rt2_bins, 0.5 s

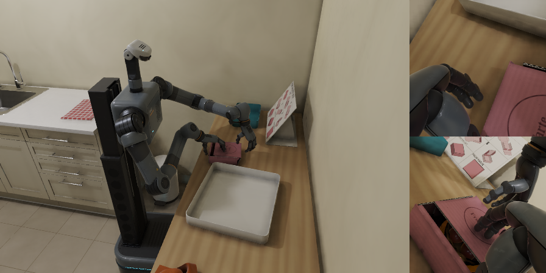R 422 84 913, 19 8 -98, 90 38 20, 78, tips 17 -1 123, 28 94 125, 6 94 125, -17 94 121. L 584 134 917, -31 21 -93, -78 50 37, 54, tips 17 -12 124, 27 -82 125, 6 -82 125, -16 -82 121. Base. Camera 550 -1271 1851, -11 84 -53, 99 12 -3

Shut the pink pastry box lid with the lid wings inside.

0 128 128 128 128 128 128 46 128 128 128 128 128 128 128 128 128 128 128 128 103 128 128 128 128 128 112 128 128 128 128 128 128 128 128 128 128 128 128 128 128 128
